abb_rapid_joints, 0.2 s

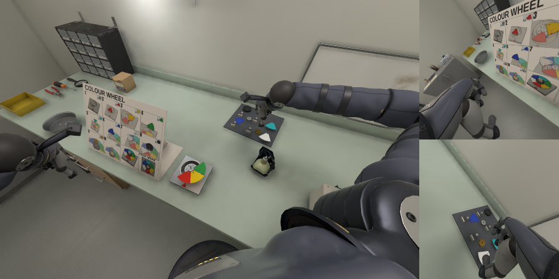R joints 99 82 -109 119 50 -68 74, 485 -420 150, -2 -2 -100, 89 -46 -1, 30, tips 16 16 107, 16 79 108, 6 43 74, -10 40 66, -22 39 59. L joints 53 53 -49 122 39 -99 69, 519 259 179, 0 0 -100, -94 -34 0, 30, tips 16 -16 107, 16 -78 107, 6 -43 74, -10 -40 66, -21 -39 60. Torso joints 695. Head -24 50. Camera 120 -31 603, 59 -26 -77, -41 -91 0
T_ROB_R: MoveAbsJ [99.2,82.3,-109.4,119.3,49.9,-68.4,74.2], vmax, fine, tool0;
T_ROB_R: g_MoveTo 30.1;
T_ROB_R: Set_thumb [15.7,15.9,107.4];
T_ROB_R: Set_index [16.0,78.6,107.8];
T_ROB_R: Set_middle [6.2,43.3,74.3];
T_ROB_R: Set_ring [-10.1,40.1,66.0];
T_ROB_R: Set_little [-21.6,38.9,59.5];
T_ROB_L: MoveAbsJ [52.5,52.7,-48.8,121.7,39.3,-98.6,69.4], vmax, fine, tool0;
T_ROB_L: g_MoveTo 29.9;
T_ROB_L: Set_thumb [16.3,-16.0,106.9];
T_ROB_L: Set_index [15.8,-78.5,107.5];
T_ROB_L: Set_middle [6.0,-43.4,73.9];
T_ROB_L: Set_ring [-9.6,-40.1,65.9];
T_ROB_L: Set_little [-21.3,-39.3,59.7];
Set_torso [695.4];
Set_head [-24.1,49.9];

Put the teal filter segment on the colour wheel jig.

T_ROB_R: MoveAbsJ [99.6,80.7,-111.3,111.0,49.4,-70.7,81.4], vmax, fine, tool0;
T_ROB_R: g_MoveTo 29.9;
T_ROB_R: Set_thumb [15.8,16.0,107.4];
T_ROB_R: Set_index [15.7,78.2,107.5];
T_ROB_R: Set_middle [6.2,43.3,73.9];
T_ROB_R: Set_ring [-10.2,39.9,65.5];
T_ROB_R: Set_little [-21.3,38.9,59.5];
T_ROB_L: MoveAbsJ [52.3,52.7,-48.9,121.6,39.1,-98.4,69.4], vmax, fine, tool0;
T_ROB_L: g_MoveTo 30.5;
T_ROB_L: Set_thumb [16.2,-15.9,106.9];
T_ROB_L: Set_index [15.4,-78.4,107.4];
T_ROB_L: Set_middle [6.0,-43.6,73.8];
T_ROB_L: Set_ring [-9.6,-40.2,65.9];
T_ROB_L: Set_little [-21.1,-38.5,59.1];
Set_torso [697.2];
